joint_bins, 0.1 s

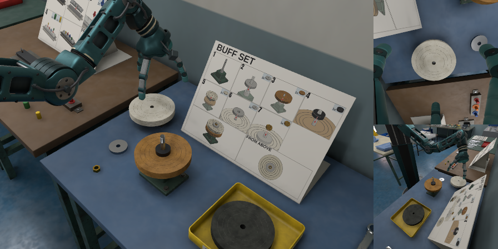R joints -35 52 70 -28 -92 -142, 582 292 179, 0 -1 -100, -98 20 0, 148, tips 0 -86 152, 74 42 152, -74 43 152. Torso joints 653. Base. Camera 384 -525 726, 26 71 -65, 94 -33 2

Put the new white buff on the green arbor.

125 128 116 127 138 135 255 128 128 128 128 128 128 128 128 128 128 128 128 128
